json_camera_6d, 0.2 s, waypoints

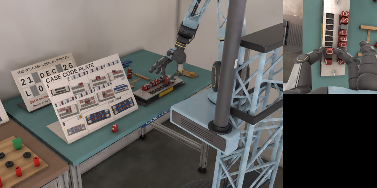R 149 -93 1738, -34 90 26, -72 -43 54, 19, tips 0 -23 176, 30 100 175, 0 19 178, -30 95 176. Base. Camera 830, 0 -88 -48
{"arm": {"position": [0.149, -0.093, 1.738], "rotation": [-0.600, 0.007, -0.800, -0.724, -0.429, 0.539], "gripper": 0.019, "thumb": [0.000, -0.023, 0.176], "index": [0.030, 0.100, 0.175], "middle": [0.000, 0.019, 0.178], "ring": [-0.030, 0.095, 0.176]}, "base": [0.000, 0.000, 0.000]}

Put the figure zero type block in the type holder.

{"arm": {"position": [0.149, -0.087, 1.741], "rotation": [-0.599, 0.013, -0.800, -0.727, -0.427, 0.537], "gripper": 0.003, "thumb": [0.000, -0.016, 0.174], "index": [0.030, 0.100, 0.174], "middle": [0.000, 0.007, 0.173], "ring": [-0.030, 0.095, 0.176]}, "base": [0.000, 0.000, 0.000]}
